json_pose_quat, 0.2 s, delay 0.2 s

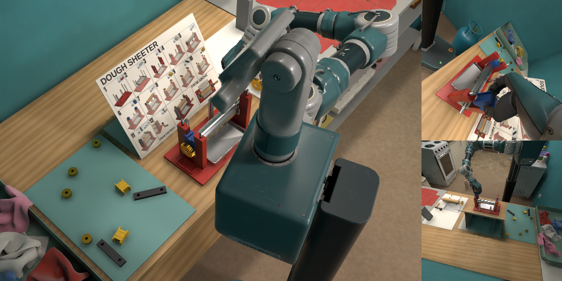R 299 -481 205, 20 -13 -97, 23 97 -8, 22, tips 15 26 124, 23 63 125, 7 64 126, -10 43 56, -22 42 51. Base. Camera -39 460 1220, 25 -55 -80, -91 -41 0
{"arm": {"position": [0.299, -0.481, 0.205], "rotation": [0.107, 0.112, 0.986, -0.054], "gripper": 0.022, "thumb": [0.015, 0.026, 0.124], "index": [0.023, 0.063, 0.125], "middle": [0.007, 0.064, 0.126], "ring": [-0.010, 0.043, 0.056], "little": [-0.022, 0.042, 0.051]}, "base": [0.000, 0.000, 0.000]}

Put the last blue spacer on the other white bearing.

{"arm": {"position": [0.297, -0.486, 0.205], "rotation": [0.145, 0.121, 0.982, -0.018], "gripper": 0.008, "thumb": [0.015, 0.045, 0.119], "index": [0.023, 0.055, 0.123], "middle": [0.006, 0.054, 0.123], "little": [-0.021, 0.041, 0.051]}}
